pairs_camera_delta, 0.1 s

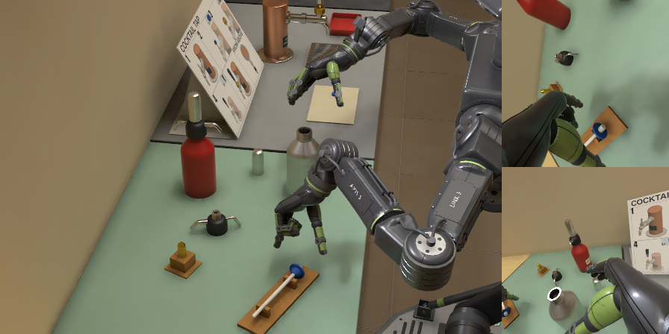R 155 -161 1998, -17 94 -29, -97 -12 21, 96, tips 15 -12 123, 21 106 124, 4 106 125, -13 107 122, -28 104 102. L 101 166 1753, 0 100 8, 77 5 -63, 72, tips 15 12 123, 15 -105 124, 6 -44 75, -10 -40 66, -22 -39 60. Base. Camera 1226, -2 -82 -57

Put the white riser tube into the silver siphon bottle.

R: position x=-8 y=+52 z=+28 rotation rx=-16.4 ry=-3.3 rz=+2.7 thumb thumb_x=+0 thumb_y=+0 thumb_z=+0 index index_x=+0 index_y=+0 index_z=+0 | L: position x=+1 y=+0 z=+0 grip=-1 thumb thumb_x=+0 thumb_y=+0 thumb_z=+0 index index_x=+0 index_y=+0 index_z=+0 middle middle_x=+0 middle_y=+0 middle_z=+0 little little_x=+0 little_y=+0 little_z=+0 | base forward=+0 left=+0 turn_left=+0.0
